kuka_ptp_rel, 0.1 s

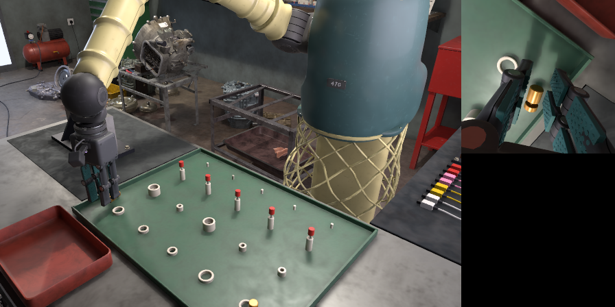R joints 124 22 23 78 -39 -56 12, 891 -284 40, 0 0 -100, 13 -99 0, 25. Torso joints 582. Camera 1323 344 522, -74 -48 -48, -55 84 0

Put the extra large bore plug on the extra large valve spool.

PTP_REL {A1 -0.45, A2 -0.16, A3 0.01, A4 -0.39, A5 0.06, A6 0.13, A7 -0.09}
GRIP(25.3)
